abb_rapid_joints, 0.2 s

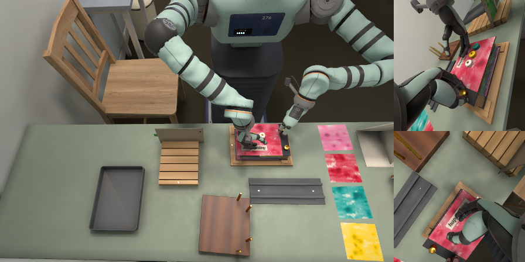R joints 126 44 -117 96 135 -46 173, 548 1 92, 17 80 -57, -12 -56 -82, 35, tips 12 15 104, 20 63 105, 5 64 106. L joints 71 61 -55 128 77 -86 78, 479 101 73, -1 0 -100, -86 51 1, 10, tips 13 -28 104, 20 -51 105, 5 -51 105. Torso joints 152. Base. Camera 892 -163 883, -45 -6 -89, -2 100 -5
T_ROB_R: MoveAbsJ [125.7,44.0,-116.6,96.5,135.2,-46.2,172.6], vmax, fine, tool0;
T_ROB_R: g_MoveTo 35.4;
T_ROB_R: Set_thumb [12.4,15.4,104.1];
T_ROB_R: Set_index [19.8,63.3,105.2];
T_ROB_R: Set_middle [5.3,63.6,105.7];
T_ROB_L: MoveAbsJ [71.3,60.7,-55.4,128.4,77.4,-86.0,77.9], vmax, fine, tool0;
T_ROB_L: g_MoveTo 10.2;
T_ROB_L: Set_thumb [12.7,-28.2,104.4];
T_ROB_L: Set_index [20.4,-51.2,105.1];
T_ROB_L: Set_middle [4.7,-50.8,105.3];
Set_torso [152.4];
Set_base [0.0,0.0,0.0];

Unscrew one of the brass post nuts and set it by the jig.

T_ROB_R: MoveAbsJ [125.3,44.0,-116.7,96.5,134.8,-45.5,172.4], vmax, fine, tool0;
T_ROB_R: g_MoveTo 41.5;
T_ROB_R: Set_thumb [12.3,15.4,104.1];
T_ROB_R: Set_index [19.7,63.3,105.1];
T_ROB_R: Set_middle [5.4,74.8,105.8];
T_ROB_L: MoveAbsJ [78.7,54.9,-63.1,129.7,80.6,-111.2,120.9], vmax, fine, tool0;
T_ROB_L: g_MoveTo 0.0;
T_ROB_L: Set_thumb [13.8,-38.7,101.2];
T_ROB_L: Set_index [19.2,-45.8,103.4];
T_ROB_L: Set_middle [4.6,-46.0,103.3];
